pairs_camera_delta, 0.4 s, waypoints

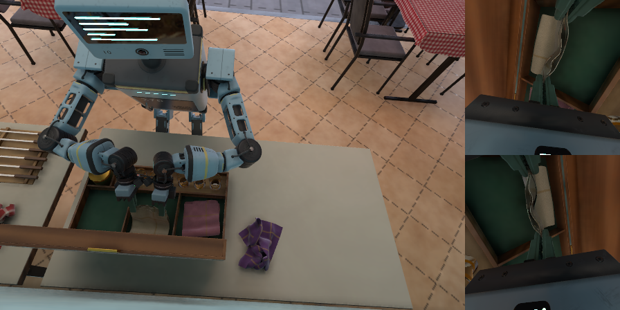R -374 201 924, -1 89 45, -1 45 -89, 3. L -266 215 923, -15 88 45, 1 -45 89, 3. Base. Camera 1022, 6 -50 -86

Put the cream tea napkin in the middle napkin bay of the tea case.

R: position x=+0 y=-4 z=+27 rotation rx=+7.2 ry=+0.4 rz=+0.1 grip=-2 | L: position x=+0 y=-4 z=+28 rotation rx=+7.1 ry=+0.7 rz=+0.1 grip=-1 | base forward=+0 left=+0 turn_left=+0.0
